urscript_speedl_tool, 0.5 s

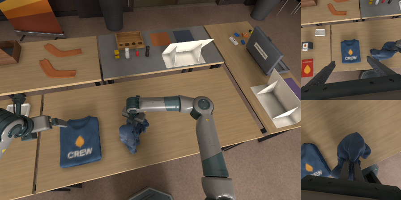R -36 971 377, 0 100 0, 93 0 -38, 13. L -387 673 231, -9 95 29, 95 0 30, 128. Base. Camera 1253, 6 86 50, 100 -7 0

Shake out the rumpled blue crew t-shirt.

speedl(in_tool([0.008, 0.000, -0.074, 0.15, -0.02, 0.00]), a=5) # right
rq_move(242) # right
speedl(in_tool([-0.025, 0.007, 0.016, -0.20, -0.18, -0.28]), a=5) # left
rq_move(0) # left
set_base([0.000, 0.000, 0.000])
